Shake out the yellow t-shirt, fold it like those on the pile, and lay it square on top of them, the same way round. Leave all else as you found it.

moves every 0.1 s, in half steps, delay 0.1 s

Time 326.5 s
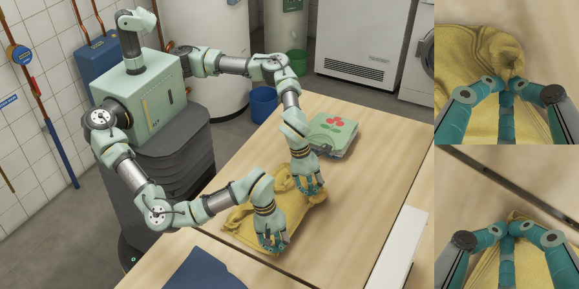C541 R514766434522596485422527557002t500493648i508506647m492505647e434734442 L545762483524596485577472444002t500510648i507495649m493496648e525696562

R485486511489498480500 L484480513490498483500
R485486511488498482500 L481484514489498485500
R482488512488498482500 L483486515491498485500
R481488514490498483500 L483488515490498487500
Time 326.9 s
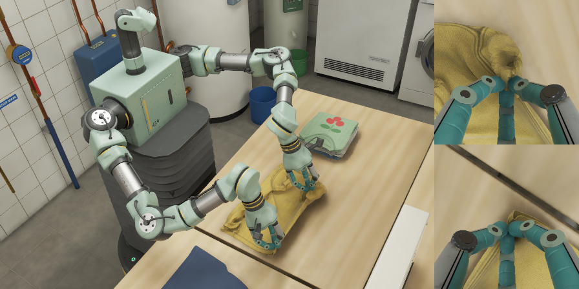C541 R511764436534592479426540554001t500493648i508506647m492505647e428738439 L543759485534592479574460447002t500510648i507495648m493496648e527694567

R481490514491498485500i486490491 L484490513492498488500
R481492514491500485500 L487492512492498488500
R485494511492500488500 L489494511494500489500
R489494511494498489500 L490496509495500491500
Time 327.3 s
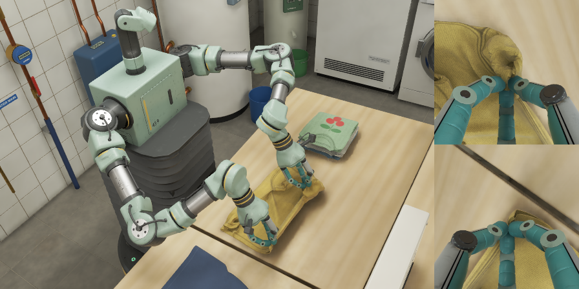C541 R508762438544585473430552550001t500493648i508507647m492505647e421743438 L540757487542587474571450450002t500510648i507495648m493496648e528692571

R493496506e494518504
Le497496497
hold
hold
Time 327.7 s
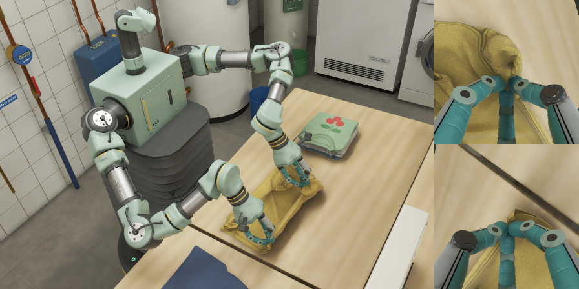C541 R507762438548583471432555548001t500493648i508507647m492505647e420745438 L540757488545585472570447451002t500510648i507495648m493496648e529692571

hold
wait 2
R499498502
R502498501
hold
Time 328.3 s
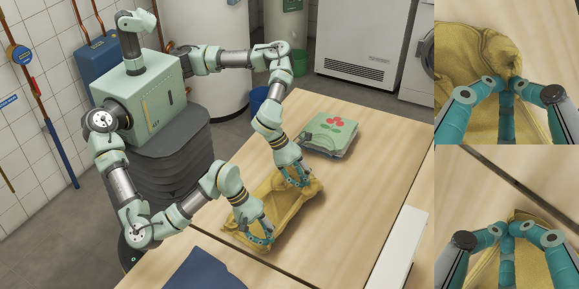C541 R507762438547583471432555548001t500493648i508507647m492505647e420745438 L540757488545585472570447451002t500510648i507495648m493496648e528691571

hold
hold
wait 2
Re496478488
Re489456474
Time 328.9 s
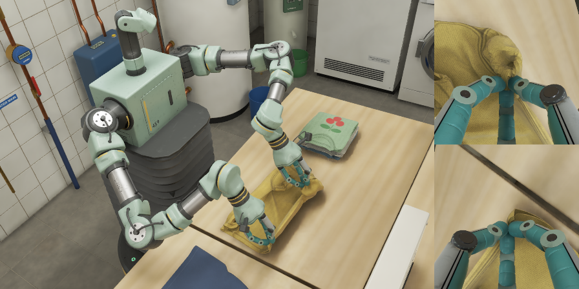C541 R508762438547583471432555548001t500493648i508507647m492505647e420745438 L540757488545585472570447451002t500510648i507495648m493496648e528691571

Re486438466
Re487436469
Re490434472
Re493434475
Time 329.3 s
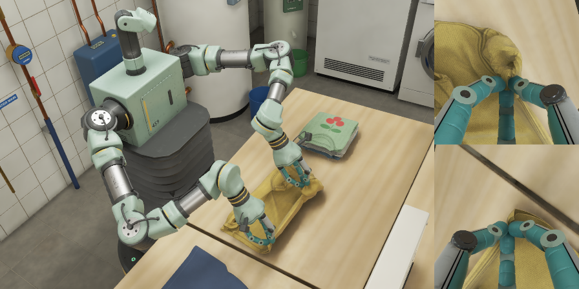C541 R508762438547583471432555548001t500493648i508507647m492505647e418736433 L540757488545585472570447451002t500510648i507495648m493496648e528691571

Re494432478
R497496501500500500500e498438484
R497496501e499436487
Re500434489
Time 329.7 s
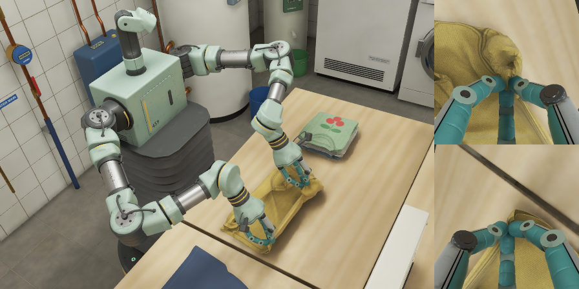C541 R508762438547583471432555548001t500493648i508507647m492505647e416723428 L540757488545585472570447451002t500510648i507495648m493496648e528691571

Re501434492
hold
hold
hold
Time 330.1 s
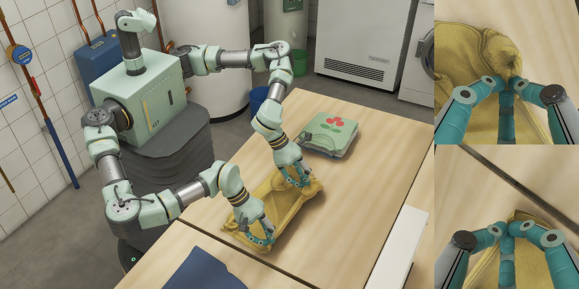C541 R508762438547583471432556548001t500493648i508507647m492505647e415712427 L540757488545585472570447451002t500510648i507495648m493496648e528691571

hold
hold
R496498505497500497500 L495498507497500497500
R493500508496500494500 L492498510496498494500
R489502511493500491500 L489500511494498493500
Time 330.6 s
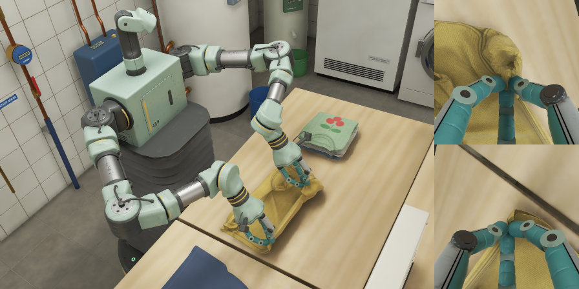C541 R507762438548582470432557547001t500493648i508507647m492505647e415712427 L539757488546584472569446452002t500510648i507495648m493496648e528691571

R487500512491498490500 L488500513494498493500
R484500513490498487500 L488502514495498491500
R484500513490498487500 L485504516493498491500
R483504515489498485500 L482504517491498490500
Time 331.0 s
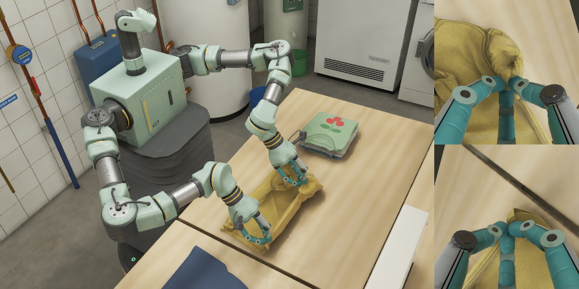C541 R505762440555577466437564543001t500493648i508507647m492506647e412715426 L537757490551581469567441455002t500510648i507495648m493496648e529691572

R482504517489498485500 L479504520491498490500
R481506516489498485500 L477506519492498488500
R481506516489498485500 L475508518494498489500
R481510516489498485500 L474512517493500491500
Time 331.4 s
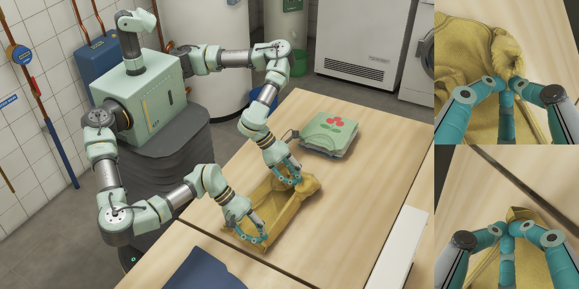C541 R503763442561570463442572538001t500493648i508507647m492506647e409718425 L534759493556576466564435459002t500510648i507495648m493496648e529691573

R480512518489500485500e485528500 L473514519495500491500
R480514518491500485500e487526501 L475516520494500493500e497500490
R481514516491500485500 L475518518496500494500e493492484
R484516513492500488500 L479516515496500494500e488478478
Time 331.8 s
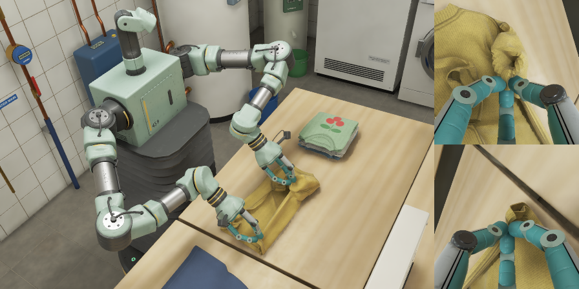C541 R499766445567561459449579533001t500493648i508507647m492505647e406723425 L530761495559572463560430461002t500510648i507495648m493496648e529692572

R487512510493500491500 L482516512e485472474
R491506507496500494500 L490508509e488474482
hold
hold
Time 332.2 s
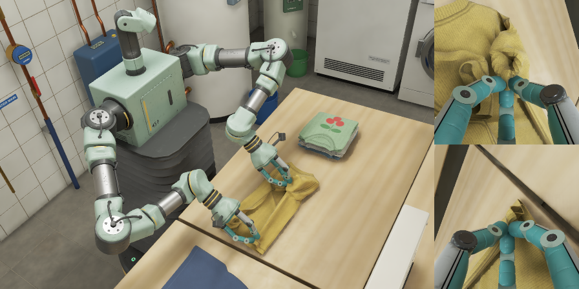C541 R497768446571556457453583531001t500493648i508507647m492505647e404727425 L527764497561570462558428462002t500510648i507495648m493496648e526687568

hold
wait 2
R499498502501500503500 L499500502
R498500504504500506500 L500502500501500503500
R498502504505500509500 L501506498504500506500
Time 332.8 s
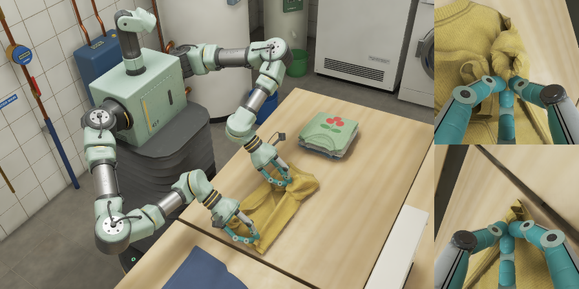C541 R497768446571556457453583531001t500493648i508507647m492505647e403728425 L527764497561570463559429462002t500510648i507495648m493496648e526686568

R498504504507500509500 L501506498505500509500
R498506504506500511500 L500508500505500509500
R498506504506500511500 L502508501503500508500
R500504504506500511500 L501508503503500508500
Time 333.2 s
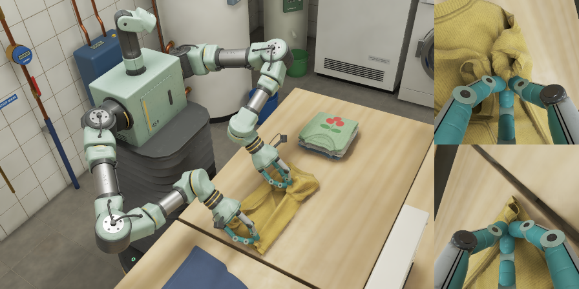C541 R497770446567562459448579534001t500493648i508507647m492505647e404726425 L527766497558573465562432460002t500510648i507495648m493496648e527688568

R500504504505500509500 L500506500504500506500
hold
hold
hold
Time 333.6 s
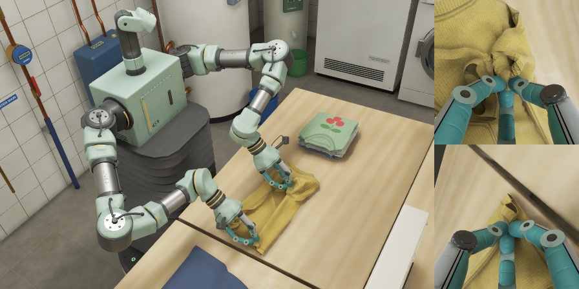C541 R497771447564567461444575536001t500493648i508507647m492505647e406725425 L528768497555577467564436458002t500510648i507495648m493496648e527689569

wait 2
Li482511489
Rt500510494i489492493m511492493 Lt500489494i486509491m512507491
Rt500499497i498497497m502498497 Lt500499497i497502496m501501496
Rt500489498i507502499m493503499 Lt500509498i508496498m491495498
Rt500488499i510504500m490505500 Lt500511499i511494498m489494499
Rt500489500i510505501m490506501 Lt500511500i512493500m489493501
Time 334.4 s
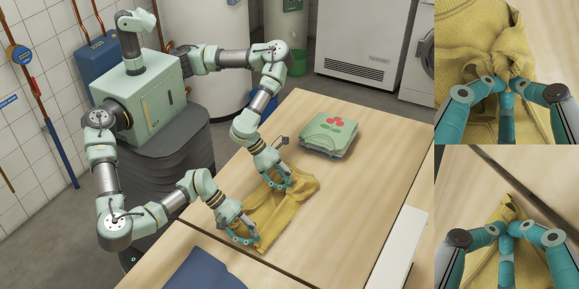C541 R497771447564567461444574536004t500490646i509505646m491505646e406725425 L527768496555577467564436458005t500512646i508495647m491495646e527689569

Rt500495501i505503501m495503501 Lt500505501i507496501m494497501
Rt500499500 Lt500501500i502499500
hold
hold
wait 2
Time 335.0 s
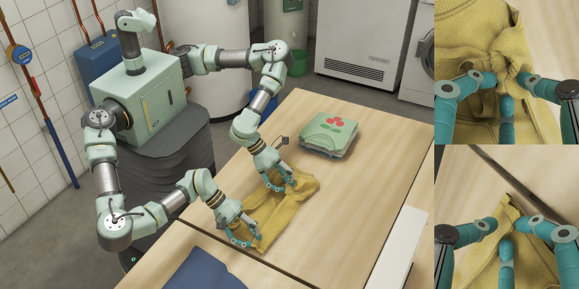C541 R497771447564567461444574536024t500480646i517510647m482510647e406725425 L527768496555577467564436458027t500521646i518489646m481490647e527689569

hold
R491494507 L496494505
R481490516 L492488510
R473484519501500503500 L485480516
R475478518502500505500 L482472517499500502500
R481472514505500509500 L483468515502500505500
